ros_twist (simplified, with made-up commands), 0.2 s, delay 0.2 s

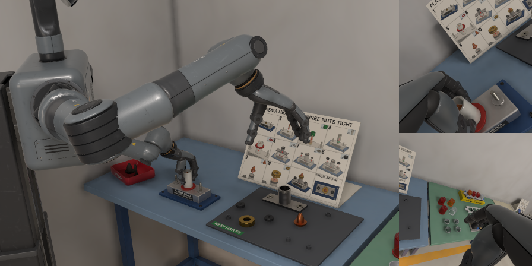R 543 -269 439, 0 0 -100, 100 0 0, 96, tips 17 -13 122, 29 106 123, 6 107 125, -18 107 121. L 400 336 67, 2 -1 -100, -77 -64 -1, 26, tips 16 -26 123, 25 -68 125, 6 -68 124, -14 -43 56. Camera 230 -1270 853, 13 93 -35, 98 -16 -7

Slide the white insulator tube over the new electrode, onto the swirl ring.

right_twist: {linear: {x: 0.000, y: 0.000, z: 0.000}, angular: {x: 0.00, y: 0.00, z: 0.00}}
right_gripper: {position: 0.096}
right_thumb: {thumb_x: 0.000, thumb_y: 0.000, thumb_z: 0.000}
right_index: {index_x: 0.000, index_y: 0.000, index_z: 0.000}
right_middle: {middle_x: 0.000, middle_y: 0.000, middle_z: 0.000}
right_ring: {ring_x: 0.000, ring_y: 0.000, ring_z: 0.000}
left_twist: {linear: {x: 0.000, y: 0.000, z: 0.000}, angular: {x: 0.00, y: 0.00, z: 0.00}}
left_gripper: {position: 0.011}
left_thumb: {thumb_x: 0.000, thumb_y: 0.000, thumb_z: 0.000}
left_index: {index_x: 0.000, index_y: 0.000, index_z: 0.000}
left_middle: {middle_x: 0.000, middle_y: 0.000, middle_z: 0.000}
left_ring: {ring_x: 0.000, ring_y: 0.000, ring_z: 0.000}
